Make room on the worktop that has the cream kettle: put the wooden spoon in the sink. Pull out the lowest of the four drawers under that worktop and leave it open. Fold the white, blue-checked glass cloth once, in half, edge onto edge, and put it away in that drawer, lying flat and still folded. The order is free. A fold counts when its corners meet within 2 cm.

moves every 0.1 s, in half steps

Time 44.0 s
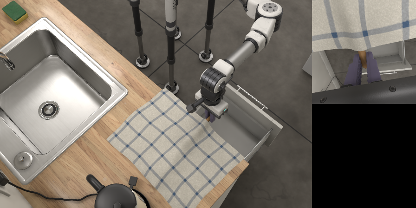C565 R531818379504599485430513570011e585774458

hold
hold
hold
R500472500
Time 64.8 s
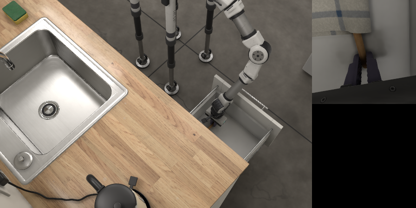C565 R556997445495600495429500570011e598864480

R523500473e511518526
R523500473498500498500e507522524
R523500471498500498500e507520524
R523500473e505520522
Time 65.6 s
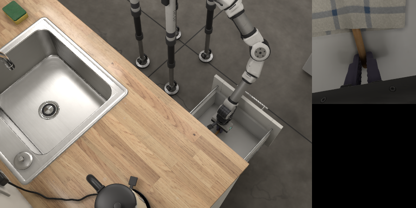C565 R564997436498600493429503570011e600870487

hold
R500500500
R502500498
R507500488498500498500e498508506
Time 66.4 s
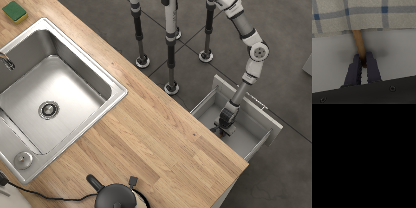C565 R568997429500600491429507570011e599872488

R521498467496500496500
R521500469496500496500
R521500469494500496500
R519500471
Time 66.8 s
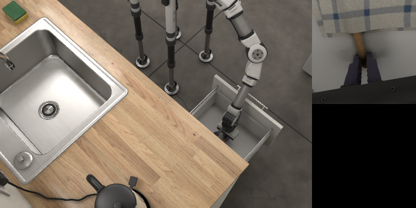C565 R572997423503599488429511570011e596872486

R515498477496500498500
R509498486
R504500494
hold
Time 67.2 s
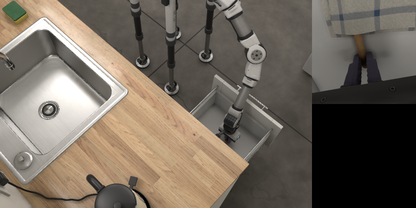C565 R574997420504599487429512570011e595872485

hold
hold
R502498498
R509498488498500498500
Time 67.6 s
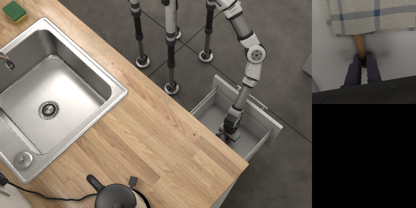C565 R574997420504599487429512570011e595872485

R517498475496500496500
R519500469496500494500
R523500467494500494500
R523498467494500494500
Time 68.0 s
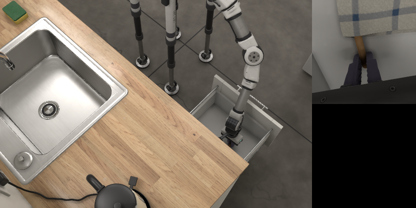C565 R579997414508598483430517569011e592873482

R523498467494498494500
R521498469494500492500
R523496469492500492500
R523494467492500492500
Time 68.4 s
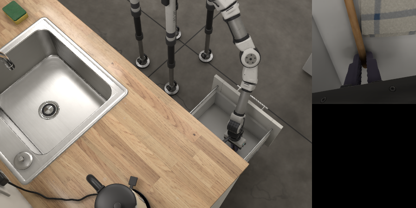C565 R583996407513597479431524568011e588873480

R521490469494500494500
R513480479494500496500
R508468490496500496500
R502458500498500498500
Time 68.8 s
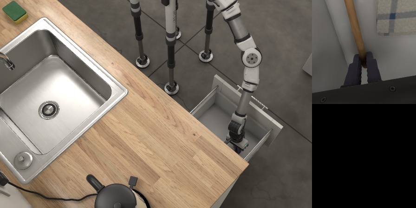C565 R585992404516596476432529567011e590871479

R496452508
R496454510500500502500
R494464508502500504500
R498482506
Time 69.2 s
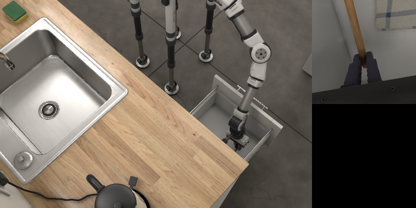C565 R584983405515596476431527567011e598864480

R498494502
hold
hold
hold
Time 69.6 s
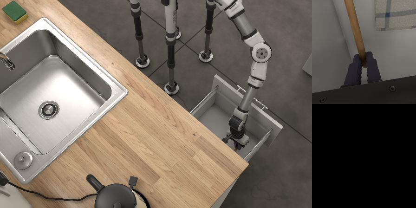C565 R585983405515596476431527567011e599863480

R474494507502500498500
R449488514506498496500
R433484517508498496500
R431486517508498496500
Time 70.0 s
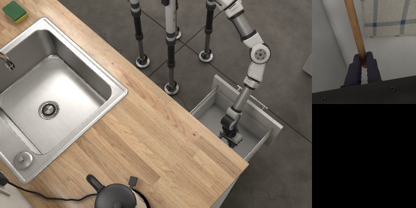C565 R574980408517597481431526568011e598862478

R429488521508498496500
R431492523508498496500
R439500525506498496500
R445510524506498498500
